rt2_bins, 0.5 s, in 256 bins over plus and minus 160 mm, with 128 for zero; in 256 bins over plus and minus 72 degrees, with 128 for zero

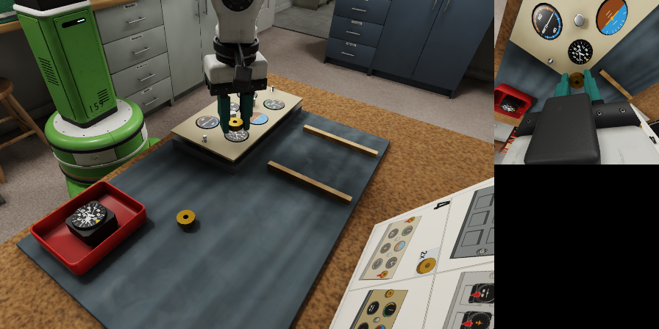R 787 -258 100, 0 0 -100, 67 74 0, 28. Camera 1037 -670 421, -35 66 -66, 87 50 4

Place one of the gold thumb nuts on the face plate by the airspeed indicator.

0 121 175 128 128 128 164 254
